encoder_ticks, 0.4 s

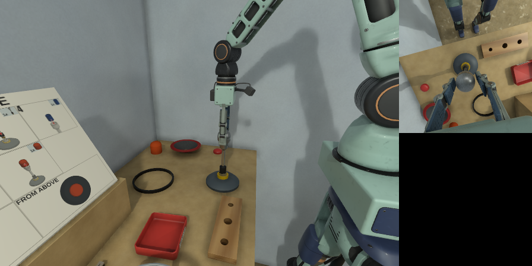R joints 12 17 -11 121 4 43 -26, 398 -152 202, 0 0 -100, 0 100 0, 58. Torso joints 454. Base. Camera 315 494 455, 25 -90 -35, -97 -26 -1
2189,2236,1921,3423,2099,2534,1749,58,454,0,0,2048

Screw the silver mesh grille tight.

2286,2230,2030,3428,2054,2528,1212,58,454,0,0,2048
